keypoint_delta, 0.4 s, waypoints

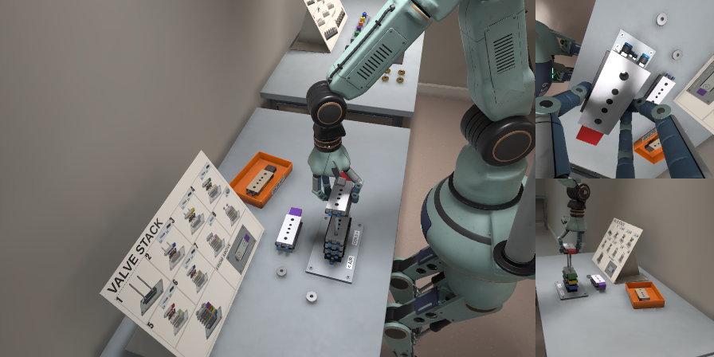R 110 696 673, 8 100 -5, -94 9 34, 33, tips 0 -58 146, 5 5 145, -5 5 145. Base. Camera 887, -4 68 73, 100 6 0

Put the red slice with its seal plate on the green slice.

R500509500486501505514498495t500532495i481481482m520479480
